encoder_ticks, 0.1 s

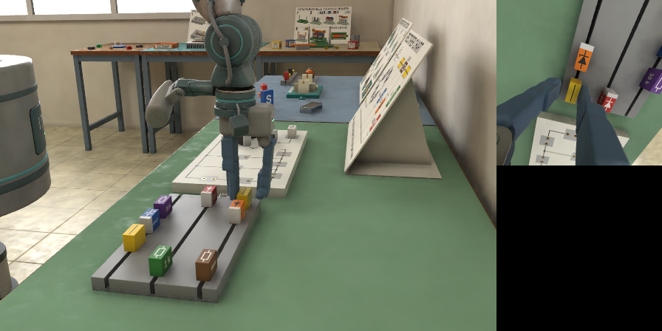R joints 37 56 99 0 25 -94, 475 -331 46, -1 0 -100, -84 54 1, 32. Torso joints 280. Base. Camera 221 -1076 356, 33 89 -32, 94 -35 -2
2465,2684,3175,2045,2333,979,32,280,0,0,2048

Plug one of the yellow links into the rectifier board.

2464,2695,3168,2045,2329,979,32,280,0,0,2048
